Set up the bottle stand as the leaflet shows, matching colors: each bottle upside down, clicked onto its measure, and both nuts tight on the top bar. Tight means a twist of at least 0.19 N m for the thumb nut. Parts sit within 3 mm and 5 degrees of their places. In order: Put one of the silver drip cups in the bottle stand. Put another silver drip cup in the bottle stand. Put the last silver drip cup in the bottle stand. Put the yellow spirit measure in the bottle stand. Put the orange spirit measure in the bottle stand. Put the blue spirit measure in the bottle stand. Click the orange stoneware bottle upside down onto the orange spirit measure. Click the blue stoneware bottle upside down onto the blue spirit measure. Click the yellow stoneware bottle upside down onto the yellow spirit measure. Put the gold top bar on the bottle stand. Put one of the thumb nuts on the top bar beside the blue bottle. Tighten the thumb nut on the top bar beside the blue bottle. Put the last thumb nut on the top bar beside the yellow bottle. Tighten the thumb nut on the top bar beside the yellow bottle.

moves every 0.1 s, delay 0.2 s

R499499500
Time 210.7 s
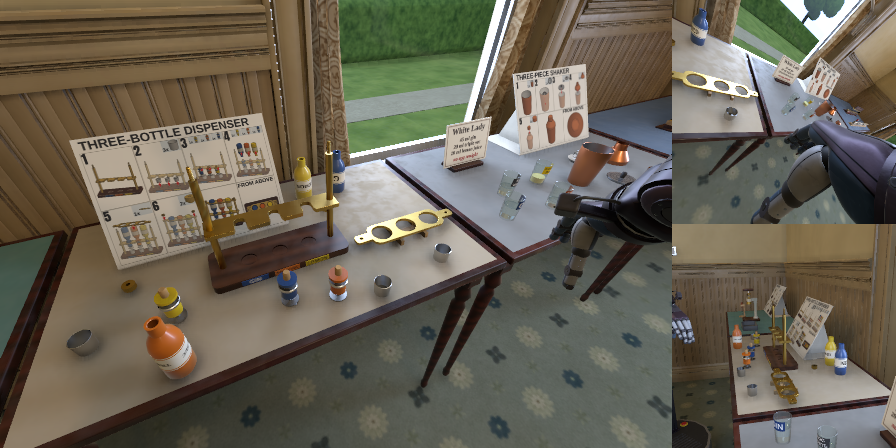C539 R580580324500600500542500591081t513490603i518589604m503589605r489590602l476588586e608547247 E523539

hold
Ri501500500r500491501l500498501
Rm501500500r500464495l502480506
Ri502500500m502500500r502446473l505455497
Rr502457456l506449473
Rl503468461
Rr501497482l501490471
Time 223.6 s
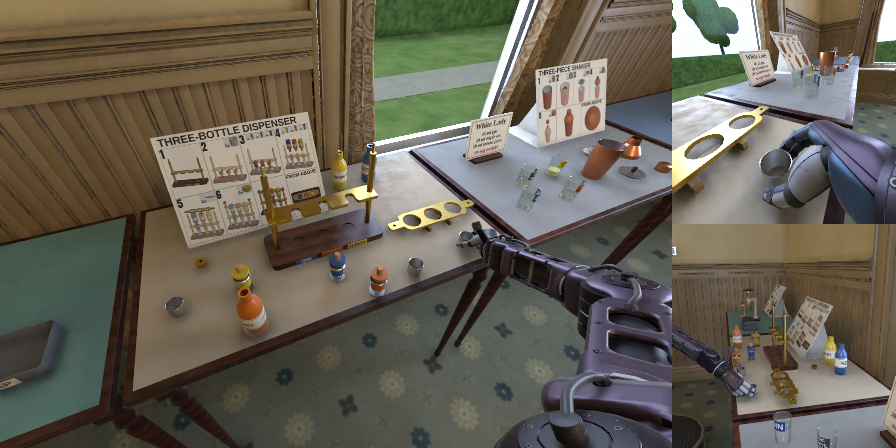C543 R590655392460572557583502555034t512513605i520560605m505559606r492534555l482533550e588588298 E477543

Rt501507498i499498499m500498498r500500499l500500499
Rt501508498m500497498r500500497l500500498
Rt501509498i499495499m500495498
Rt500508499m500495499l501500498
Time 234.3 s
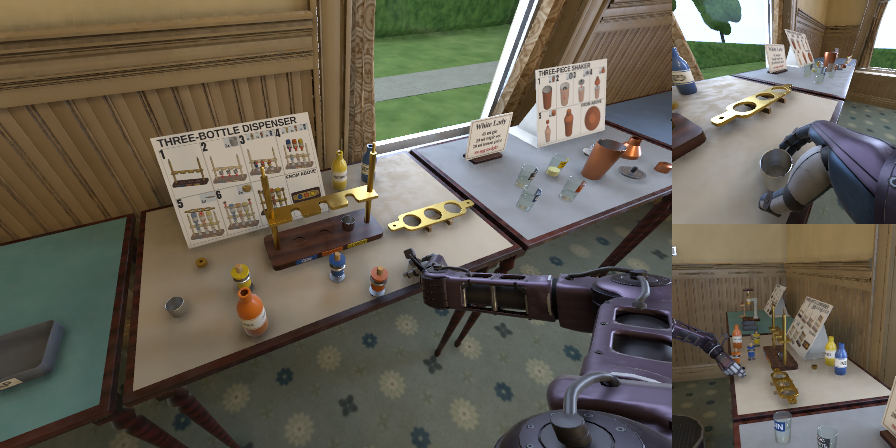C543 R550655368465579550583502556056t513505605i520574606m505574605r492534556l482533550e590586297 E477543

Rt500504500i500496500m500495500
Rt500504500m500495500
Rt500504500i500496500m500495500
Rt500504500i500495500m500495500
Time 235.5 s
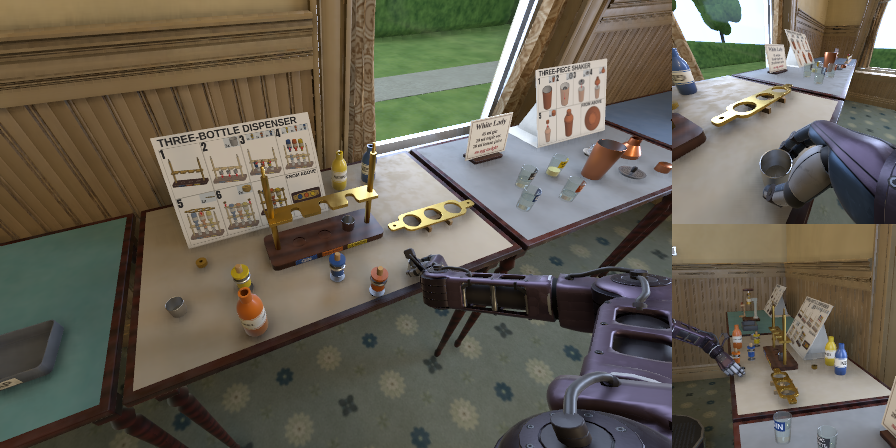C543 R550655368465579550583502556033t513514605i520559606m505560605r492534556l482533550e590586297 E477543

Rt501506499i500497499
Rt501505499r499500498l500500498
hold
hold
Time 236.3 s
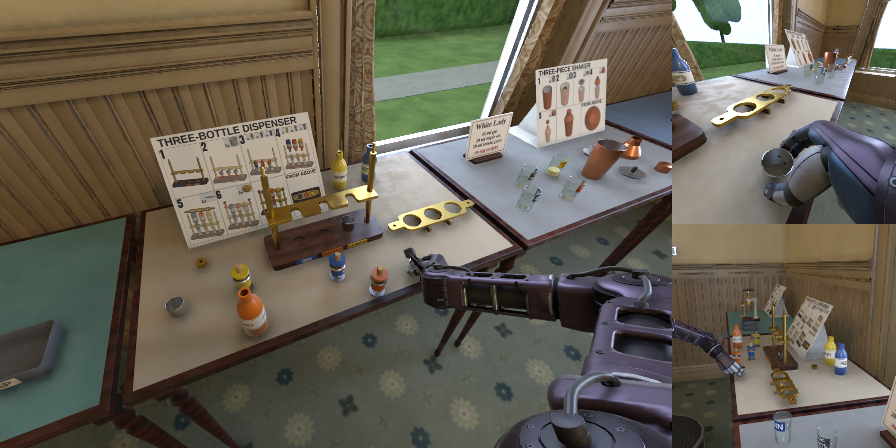C543 R550653368465579550583502556031t513516604i520560605m505559605r491534551l482534546e590585296 E477543

R500490499
hold
hold
hold
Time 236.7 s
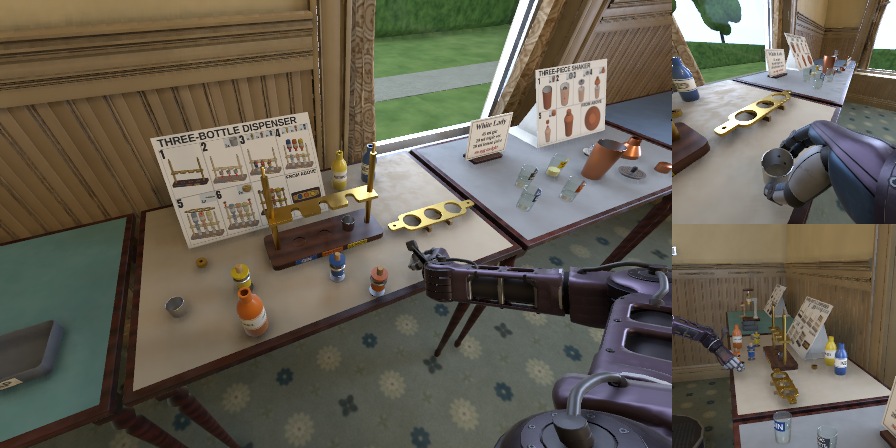C543 R550648368465579550583502556031t513516604i520560605m505559605r491534551l482534546e592582296 E477543

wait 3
R490491509499500501500
R481481520
R471474531498499501500
R466474535498499501500
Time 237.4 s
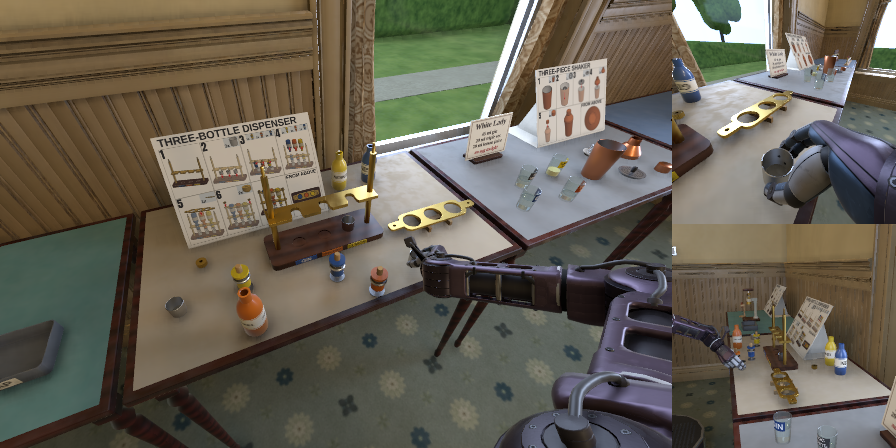C543 R548646370464579550583503556031t513516604i520560605m505559605r491534551l482534546e591582297 E477543

R459480536498499501500
R454489533e461511528
R449499525500499499500t500506499i499497500m500497499r500501499
R444507517501499498500
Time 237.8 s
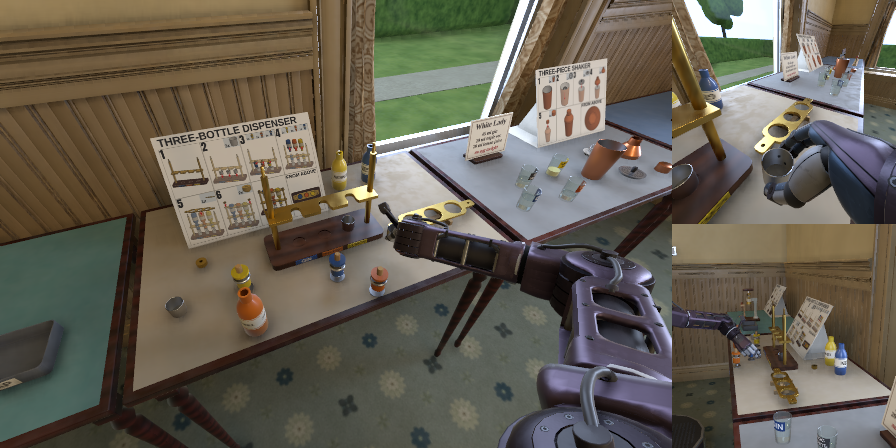C543 R534638384462580547582506556031t513516604i520560605m505559605r491534551l482534546e582585305 E477543

R442511510501500497500t500507499m500496499l500500499
R441511508501500497500r500500499
R443512507501500497500e444511513
R445513509501500497500e442508509
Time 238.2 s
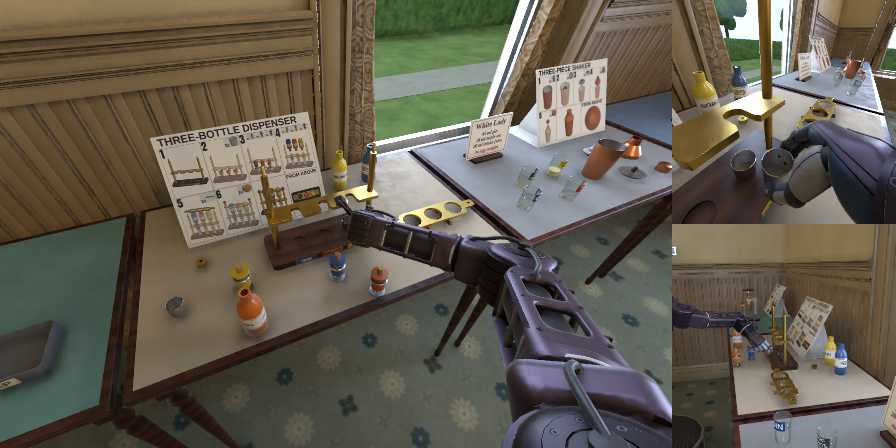C543 R512640391464581547582503557030t513516604i520560606m505559605r491535551l482534546e563592314 E477543

R458512513e448505506
R474511515e460502502
R489507511
hold
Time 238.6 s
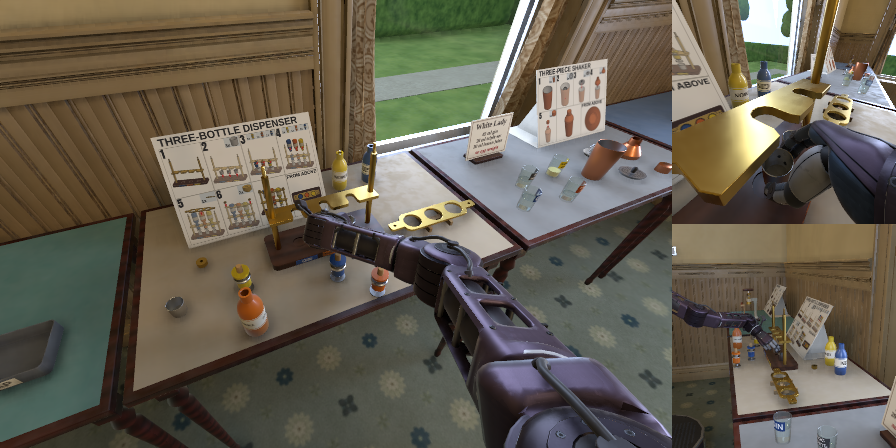C543 R493646395467582547582500557030t513516604i520560606m505558605r491535550l482534545e541596318 E477543

hold
R500499499
hold
hold
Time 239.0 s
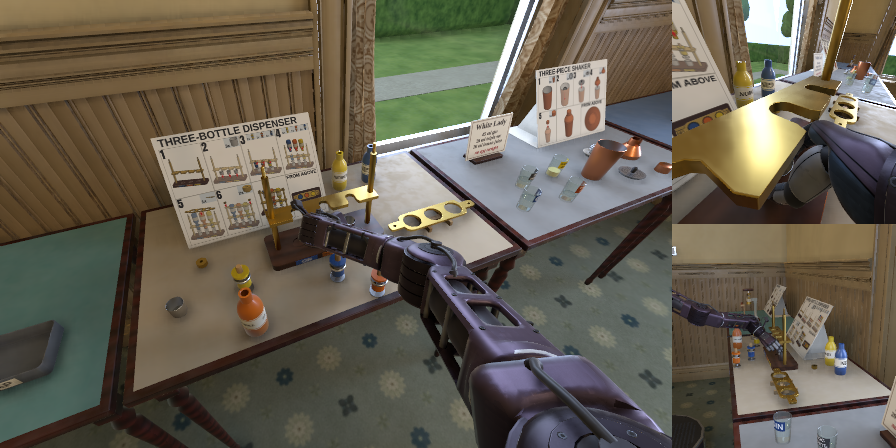C543 R491648398467582547582500557030t513516604i520560606m505558605r491535550l482534545e534596318 E477543

hold
hold
R500499498
hold
R500499498
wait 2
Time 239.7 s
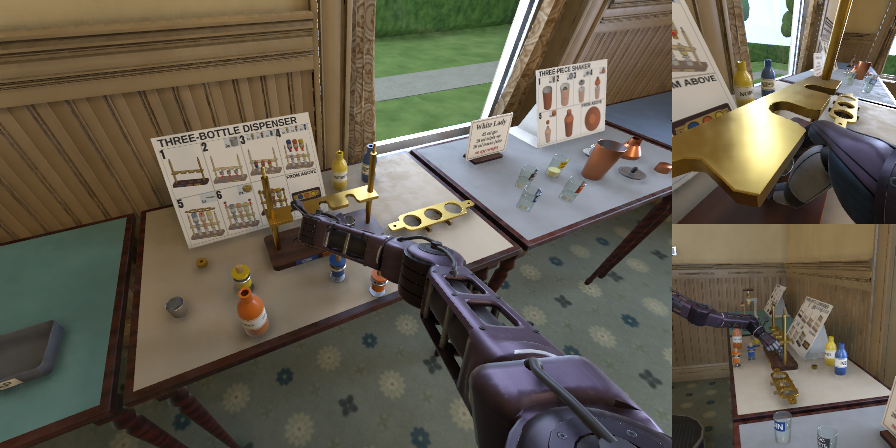C543 R491648397467581548582500557030t513516604i520560606m505558605r491535550l482534545e534596318 E477543

hold
R499502497
R499505496
R499507497
R500506498
hold
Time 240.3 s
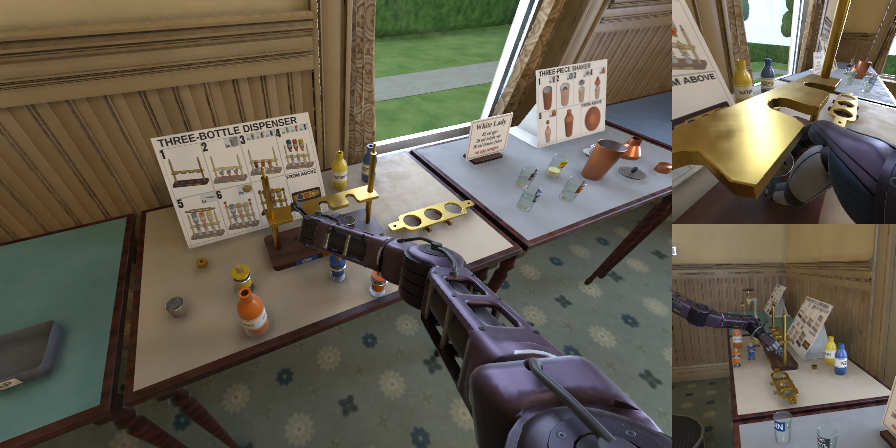C543 R491649397467581548582500557030t513516604i520560606m505558605r491535550l482534545e534597318 E477543

R500501499
hold
R499499499
hold
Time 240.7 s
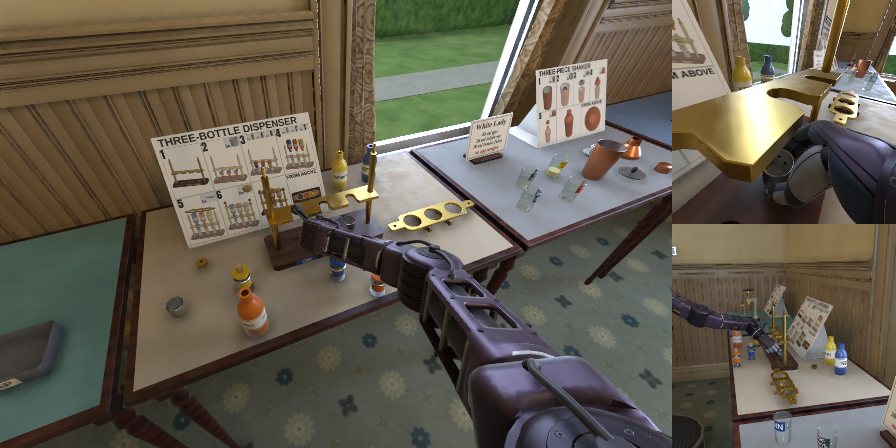C543 R491651397467581548582500557030t513516604i520560606m505558605r491535550l482534545e534597317 E477543

hold
Rt500505499m500497499
Rt500502500i500499500m500499500
Rt500499500i500501500m500501500
Rt500497500i500504500m500503500
Rt500495500i500506500m500505500
Rt500488500i500513500m500514500r500500502l500500501
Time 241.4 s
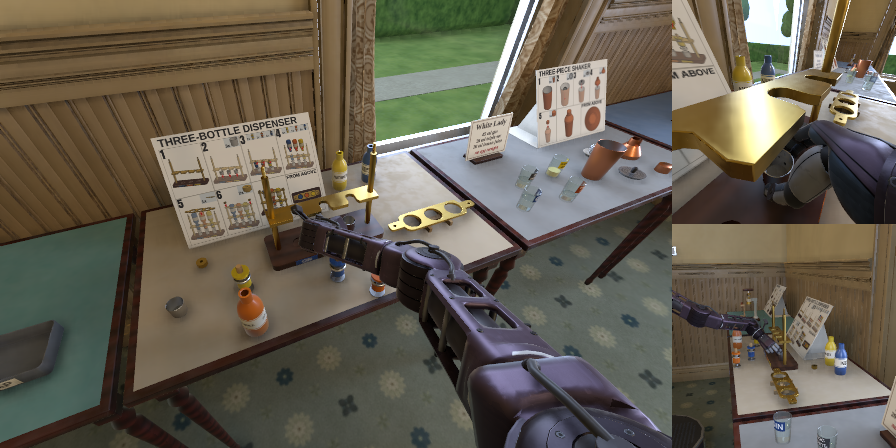C543 R491651397467581548582500557032t513515604i520561606m505559605r491535550l482534545e534597317 E477543

Rt500491500i500510500m500512500
Rt500495500l500500501
Rr500500502l500500501
Rl500500501
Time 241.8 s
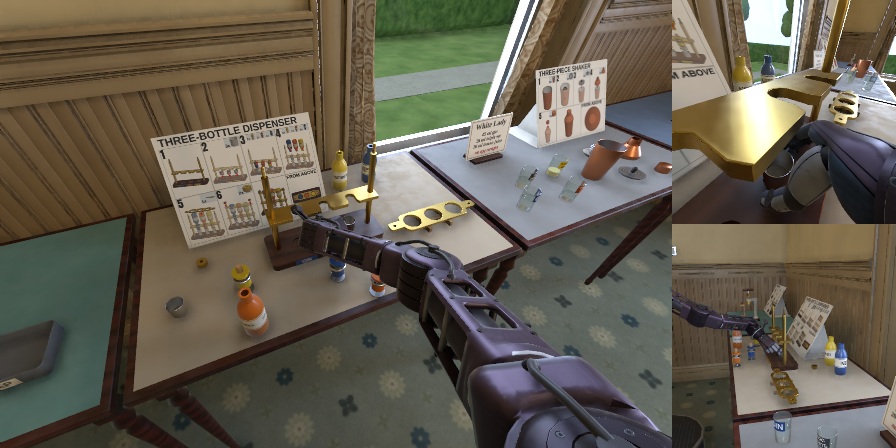C543 R491651397467581548582500557053t512506604i520572606m505571605r491534551l482534546e534597318 E477543

Rr500500502l500500501
Rr500500502l501500501
R501498497l501500501
R507490488500498500500l500500501
R514480478499494501500r500499501l500500501
R515469468498487502500l500500501
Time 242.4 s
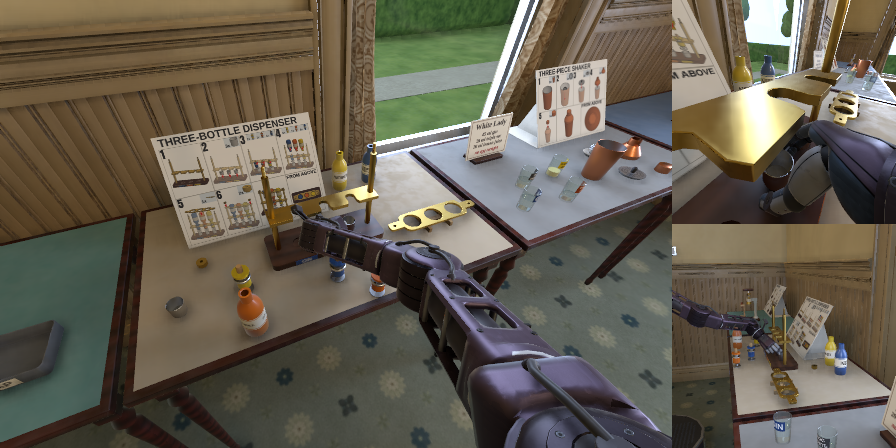C543 R491650396467581548582500557056t512505604i520574606m505573605r492534554l482533548e534597317 E477543

R508464461497480503500e561482495
R488466460497477504500l501499501e542482497
R469472463498478504500e519487500
R455480468498482503500
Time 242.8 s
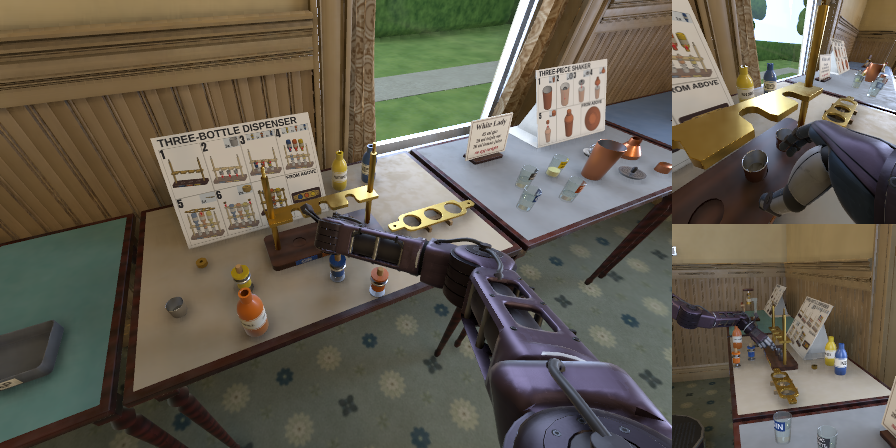C543 R495640385458581540572503569056t512505604i520574606m505573605r492533555l482533549e554594316 E477543

R449483472499485503500
R446487474500487503500
R446489475501489503500e471502507
R444491475501490503500
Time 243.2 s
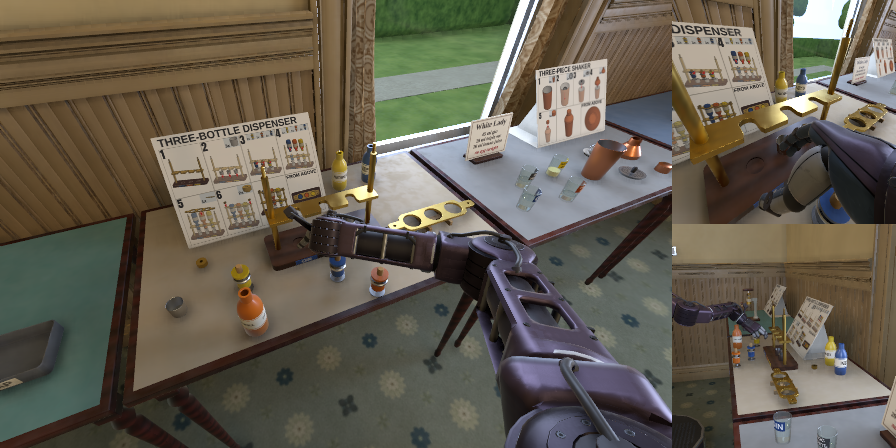C543 R480631372446580526552508585056t512505604i520574606m505573605r492533556l483532550e555591317 E477543

R443493475501491502500
R445498475501492502500
R447501475502493502500e460507498
R448505473503494503500e460507496
